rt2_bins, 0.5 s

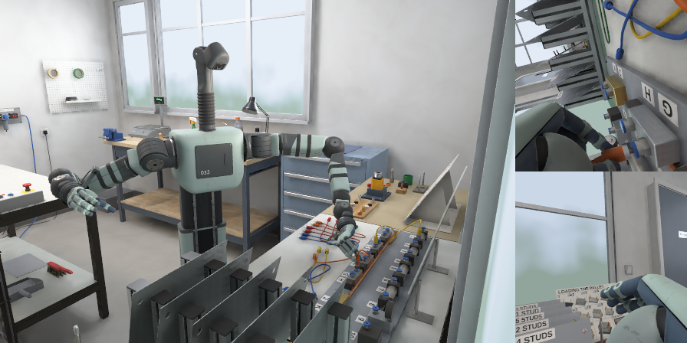R 446 -391 321, 56 72 -41, 81 -37 45, 81, tips 13 -10 103, 18 89 104, 3 90 105, -11 90 102. L 568 324 76, 79 17 -58, -34 92 -19, 0, tips 10 -31 103, 13 -50 105, 5 -38 53, -8 -36 47. Base. Camera 1384 -378 632, -89 39 -25, 40 91 -1

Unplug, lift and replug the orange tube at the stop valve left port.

0 128 128 128 128 128 128 0 128 128 128 128 128 128 128 128 128 128 128 128 127 128 126 126 127 129 255 129 129 128 128 128 128 128 128 128 128 128 128 128 128 128
